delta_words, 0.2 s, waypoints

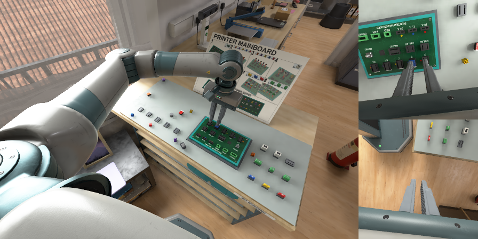R 432 338 31, 0 100 0, 58 0 81, 13. L 150 516 415, 0 100 0, -81 0 59, 23. Base. Camera 1425, 0 78 63, 100 0 0

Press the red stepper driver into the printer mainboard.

R right 0 tipaway 0 L left 55 up 1 away 32 ccw 1 B500500500
